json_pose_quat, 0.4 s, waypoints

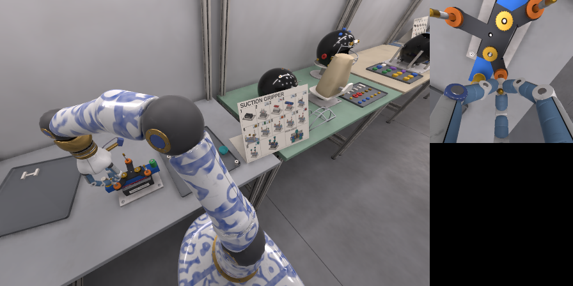R 445 281 157, 0 0 -100, -100 9 0, 8, tips 0 -13 145, 9 5 144, -11 6 144. Base. Head -30 47. Camera 9 111 657, 59 -34 -73, -50 -87 0
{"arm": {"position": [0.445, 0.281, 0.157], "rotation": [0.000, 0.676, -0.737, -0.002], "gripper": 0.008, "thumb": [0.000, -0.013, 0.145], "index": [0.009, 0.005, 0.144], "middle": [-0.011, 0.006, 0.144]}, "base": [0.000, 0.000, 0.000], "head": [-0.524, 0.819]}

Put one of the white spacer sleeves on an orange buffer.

{"arm": {"position": [0.445, 0.281, 0.153], "gripper": 0.000, "thumb": [0.000, -0.006, 0.142], "index": [0.004, 0.002, 0.141], "middle": [-0.005, 0.002, 0.141]}}
